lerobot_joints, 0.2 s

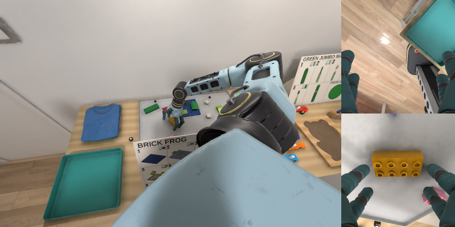R joints 28 80 -65 106 85 -50 -152, 357 -348 35, 3 25 -97, -99 14 0, 75, tips 18 -45 131, 19 46 131, -19 45 131, -19 -46 131. L joints 78 64 -54 100 -91 115 -56, 456 341 370, 0 0 -100, 0 -100 0, 112, tips 19 66 131, 19 -66 131, -19 -66 131, -19 66 131. Torso joints 727. Base. Head -48 55. Camera 101 -54 677, 38 -43 -82, -74 -67 0
{"right_j1.pos": 27.7, "right_j2.pos": 80.5, "right_j3.pos": -64.8, "right_j4.pos": 105.6, "right_j5.pos": 84.8, "right_j6.pos": -50.0, "right_j7.pos": -152.0, "right_grip.pos": 67, "right_thumb_x.pos": 18.3, "right_thumb_y.pos": -45.3, "right_thumb_z.pos": 131.3, "right_index_x.pos": 18.6, "right_index_y.pos": 45.7, "right_index_z.pos": 131.0, "right_middle_x.pos": -18.6, "right_middle_y.pos": 45.3, "right_middle_z.pos": 131.2, "right_ring_x.pos": -18.6, "right_ring_y.pos": -45.6, "right_ring_z.pos": 131.1, "left_j1.pos": 77.9, "left_j2.pos": 64.3, "left_j3.pos": -54.4, "left_j4.pos": 100.4, "left_j5.pos": -90.9, "left_j6.pos": 115.1, "left_j7.pos": -55.7, "left_grip.pos": 100, "left_thumb_x.pos": 18.6, "left_thumb_y.pos": 66.1, "left_thumb_z.pos": 131.0, "left_index_x.pos": 18.6, "left_index_y.pos": -66.1, "left_index_z.pos": 131.0, "left_middle_x.pos": -18.6, "left_middle_y.pos": -66.1, "left_middle_z.pos": 131.0, "left_ring_x.pos": -18.6, "left_ring_y.pos": 66.1, "left_ring_z.pos": 131.0, "t1.pos": 727.3, "forward.pos": 0.0, "left.pos": 0.0, "turn_left.pos": 0.0, "pan.pos": -48.0, "tilt.pos": 54.9}

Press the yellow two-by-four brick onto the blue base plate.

{"right_j1.pos": 27.3, "right_j2.pos": 79.8, "right_j3.pos": -65.0, "right_j4.pos": 104.8, "right_j5.pos": 84.3, "right_j6.pos": -49.4, "right_j7.pos": -152.1, "right_grip.pos": 67, "right_thumb_x.pos": 18.3, "right_thumb_y.pos": -45.5, "right_thumb_z.pos": 131.3, "right_index_x.pos": 18.6, "right_index_y.pos": 45.4, "right_index_z.pos": 131.5, "right_middle_x.pos": -18.6, "right_middle_y.pos": 45.7, "right_middle_z.pos": 131.2, "right_ring_x.pos": -18.6, "right_ring_y.pos": -46.1, "right_ring_z.pos": 131.5, "left_j1.pos": 77.9, "left_j2.pos": 64.3, "left_j3.pos": -54.4, "left_j4.pos": 100.4, "left_j5.pos": -90.9, "left_j6.pos": 115.1, "left_j7.pos": -55.7, "left_grip.pos": 100, "left_thumb_x.pos": 18.6, "left_thumb_y.pos": 66.1, "left_thumb_z.pos": 131.0, "left_index_x.pos": 18.6, "left_index_y.pos": -66.1, "left_index_z.pos": 131.0, "left_middle_x.pos": -18.6, "left_middle_y.pos": -66.1, "left_middle_z.pos": 131.0, "left_ring_x.pos": -18.6, "left_ring_y.pos": 66.1, "left_ring_z.pos": 131.0, "t1.pos": 727.4, "forward.pos": 0.0, "left.pos": -0.2, "turn_left.pos": 0.0, "pan.pos": -47.9, "tilt.pos": 54.9}
